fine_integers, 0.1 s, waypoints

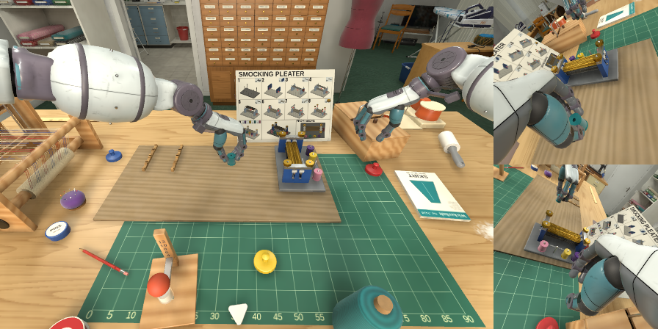R 817 -420 165, 0 0 -100, 34 94 0, 30, tips 21 32 153, 34 83 155, 9 83 154. L 771 53 115, -1 0 -100, -51 86 0, 17, tips 22 -39 153, 34 -76 155, 8 -76 154. Base. Head 0 41. Camera 193 0 584, 75 0 -66, 0 -100 0
81733,-42012,16503,-5400,-30931,13,3043,2106,3242,15321,3380,8326,15466,902,8324,15415,77090,5303,11541,8206,-30269,-7,1686,2152,-3893,15289,3404,-7617,15468,799,-7621,15430,0,0,0,-1,7222

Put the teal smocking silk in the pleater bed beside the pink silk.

81782,-41958,16553,-5409,-30929,47,3176,2124,3245,15323,3357,8378,15466,905,8326,15411,77906,-2507,12494,7477,-30562,0,190,2336,-5549,14803,3227,-6727,15191,798,-6883,15152,-20,-2,1,-1,7244
